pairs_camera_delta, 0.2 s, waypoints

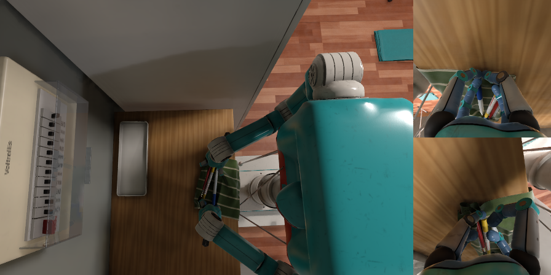R 35 97 1099, -5 27 96, 33 91 -24, 5, tips 0 1 123, 19 0 91, 0 20 91, -19 0 91. L 14 288 1063, 2 6 100, -82 58 -2, 4, tips 0 8 123, 10 0 123, 0 -9 123, -36 0 123. Base. Camera 1111, 0 -18 -98

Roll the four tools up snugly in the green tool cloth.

R: position x=-7 y=+1 z=+1 rotation rx=+0.0 ry=-0.1 rz=-0.5 grip=+5 thumb thumb_x=+0 thumb_y=-4 thumb_z=+2 index index_x=+0 index_y=+0 index_z=+0 middle middle_x=+0 middle_y=+0 middle_z=+0 ring ring_x=+0 ring_y=+0 ring_z=+0 | L: position x=-6 y=+2 z=+1 rotation rx=+0.0 ry=-0.1 rz=-0.5 grip=-4 thumb thumb_x=+0 thumb_y=-4 thumb_z=+0 index index_x=-4 index_y=+0 index_z=+0 middle middle_x=+0 middle_y=+5 middle_z=+0 ring ring_x=+0 ring_y=+0 ring_z=+0 | base forward=+0 left=+0 turn_left=+0.0
